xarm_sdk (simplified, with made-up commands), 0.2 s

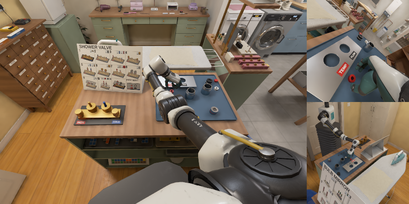R 568 -410 58, 0 0 -100, -33 -95 0, 44, tips 15 17 124, 23 76 125, 6 76 125, -10 40 66, -22 39 60. Base. Head -25 50. Camera 67 -36 643, 57 -27 -77, -42 -91 0
arm.set_servo_cartesian([568.2, -410.5, 57.6, 180.0, -0.3, -19.1])
arm.set_gripper_position(387)
arm.move_thumb(15.1, 17.3, 124.4)
arm.move_index(23.3, 75.9, 125.0)
arm.move_middle(6.3, 76.1, 125.3)
arm.move_ring(-10.0, 40.1, 66.0)
arm.move_little(-21.6, 39.5, 59.5)
base.move(0.0, 0.0, 0.0)
head.move(-25.0, 50.0)

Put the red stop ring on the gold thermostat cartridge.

arm.set_servo_cartesian([565.4, -409.8, 34.3, 180.1, 0.3, -19.1])
arm.set_gripper_position(389)
arm.move_thumb(15.3, 17.6, 124.5)
arm.move_index(23.3, 76.1, 125.0)
arm.move_middle(6.3, 76.3, 125.3)
arm.move_little(-21.4, 39.5, 59.6)
head.move(-24.9, 50.0)
